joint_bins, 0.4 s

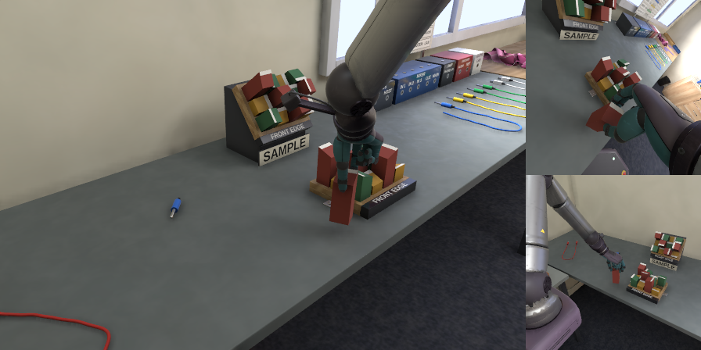R joints -34 44 -23 108 -43 31 120, 518 18 120, 0 0 -100, 44 -90 0, 33, tips 15 23 124, 24 71 125, 7 71 125, -10 40 59, -21 40 53. Torso joints 755. Base. Camera 96 614 502, 65 -60 -46, -67 -74 0

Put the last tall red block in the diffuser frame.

134 103 113 149 87 82 101 49 128 128 128 128 128 128 128 128 128 127 129 127 128 129 127 128 128 128 128
